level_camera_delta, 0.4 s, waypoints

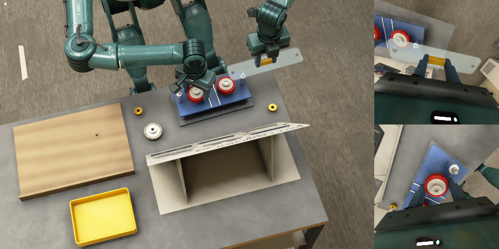R -34 1458 874, 0 100 0, -88 0 48, 55. L 170 1374 928, 0 100 0, 96 0 28, 39. Base. Camera 1533, -4 88 46, 100 4 0

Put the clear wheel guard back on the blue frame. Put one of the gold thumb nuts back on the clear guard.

R500500500500500500511 L500500499500500500483 B500500500
